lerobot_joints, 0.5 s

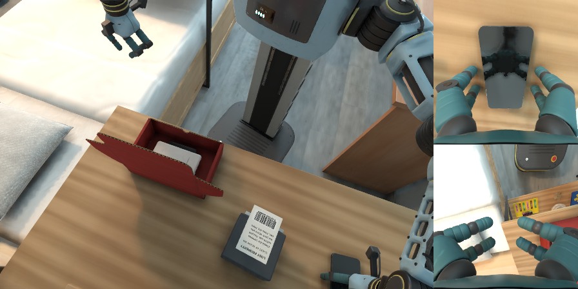R joints 80 80 -70 124 94 -100 -45, 380 -310 165, 0 -1 -100, 0 100 -1, 32, tips 19 -25 109, 19 24 109, -19 24 109, -19 -24 109. L joints 84 54 -104 48 100 -74 -75, 540 508 13, 0 0 -100, -39 92 0, 92, tips 19 55 131, 19 -54 131, -19 -55 131, -19 54 131. Torso joints 649. Base. Camera 710 208 699, -39 -24 -89, -59 81 4
{"right_j1.pos": 80.2, "right_j2.pos": 79.5, "right_j3.pos": -70.0, "right_j4.pos": 124.5, "right_j5.pos": 94.2, "right_j6.pos": -99.9, "right_j7.pos": -45.0, "right_grip.pos": 29, "right_thumb_x.pos": 18.6, "right_thumb_y.pos": -24.5, "right_thumb_z.pos": 108.9, "right_index_x.pos": 18.6, "right_index_y.pos": 23.7, "right_index_z.pos": 108.7, "right_middle_x.pos": -18.6, "right_middle_y.pos": 23.7, "right_middle_z.pos": 108.9, "right_ring_x.pos": -18.6, "right_ring_y.pos": -24.3, "right_ring_z.pos": 109.4, "left_j1.pos": 84.3, "left_j2.pos": 54.4, "left_j3.pos": -103.5, "left_j4.pos": 48.0, "left_j5.pos": 99.9, "left_j6.pos": -74.2, "left_j7.pos": -74.6, "left_grip.pos": 83, "left_thumb_x.pos": 18.5, "left_thumb_y.pos": 54.7, "left_thumb_z.pos": 131.1, "left_index_x.pos": 18.6, "left_index_y.pos": -54.0, "left_index_z.pos": 131.4, "left_middle_x.pos": -18.6, "left_middle_y.pos": -55.0, "left_middle_z.pos": 131.4, "left_ring_x.pos": -18.6, "left_ring_y.pos": 54.1, "left_ring_z.pos": 131.5, "t1.pos": 648.9, "forward.pos": 0.0, "left.pos": 0.0, "turn_left.pos": 0.0}

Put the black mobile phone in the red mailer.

{"right_j1.pos": 80.3, "right_j2.pos": 79.1, "right_j3.pos": -70.0, "right_j4.pos": 124.1, "right_j5.pos": 94.2, "right_j6.pos": -100.0, "right_j7.pos": -45.0, "right_grip.pos": 29, "right_thumb_x.pos": 18.6, "right_thumb_y.pos": -24.6, "right_thumb_z.pos": 108.9, "right_index_x.pos": 18.6, "right_index_y.pos": 23.3, "right_index_z.pos": 108.0, "right_middle_x.pos": -18.6, "right_middle_y.pos": 23.4, "right_middle_z.pos": 108.2, "right_ring_x.pos": -18.6, "right_ring_y.pos": -24.3, "right_ring_z.pos": 109.3, "left_j1.pos": 83.4, "left_j2.pos": 53.7, "left_j3.pos": -103.5, "left_j4.pos": 46.9, "left_j5.pos": 100.0, "left_j6.pos": -73.7, "left_j7.pos": -75.0, "left_grip.pos": 63, "left_thumb_x.pos": 18.5, "left_thumb_y.pos": 42.7, "left_thumb_z.pos": 131.1, "left_index_x.pos": 18.6, "left_index_y.pos": -43.2, "left_index_z.pos": 131.2, "left_middle_x.pos": -18.6, "left_middle_y.pos": -44.1, "left_middle_z.pos": 131.4, "left_ring_x.pos": -18.6, "left_ring_y.pos": 43.3, "left_ring_z.pos": 131.3, "t1.pos": 648.5, "forward.pos": 0.0, "left.pos": -0.1, "turn_left.pos": 0.0}
